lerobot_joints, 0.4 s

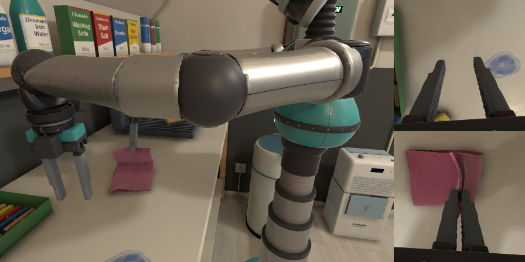R joints 86 -3 -89 61 74 -89 -131, 493 73 104, 18 -9 -98, 25 -96 13, 5. L joints 87 50 -84 65 -90 92 -64, 491 333 120, -2 -5 -100, -98 -20 3, 41. Torso joints 288. Camera 190 658 391, 17 -92 -35, -98 -19 1
{"right_j1.pos": 86.2, "right_j2.pos": -3.0, "right_j3.pos": -88.7, "right_j4.pos": 60.9, "right_j5.pos": 74.5, "right_j6.pos": -89.4, "right_j7.pos": -131.5, "right_grip.pos": 6, "left_j1.pos": 86.6, "left_j2.pos": 50.1, "left_j3.pos": -84.2, "left_j4.pos": 64.8, "left_j5.pos": -90.2, "left_j6.pos": 92.3, "left_j7.pos": -63.8, "left_grip.pos": 51, "t1.pos": 288.3}

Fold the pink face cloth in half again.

{"right_j1.pos": 85.0, "right_j2.pos": -13.3, "right_j3.pos": -91.6, "right_j4.pos": 50.3, "right_j5.pos": 71.9, "right_j6.pos": -90.3, "right_j7.pos": -131.6, "right_grip.pos": 3, "left_j1.pos": 86.6, "left_j2.pos": 50.1, "left_j3.pos": -84.2, "left_j4.pos": 64.7, "left_j5.pos": -90.2, "left_j6.pos": 92.3, "left_j7.pos": -63.8, "left_grip.pos": 51, "t1.pos": 288.3}
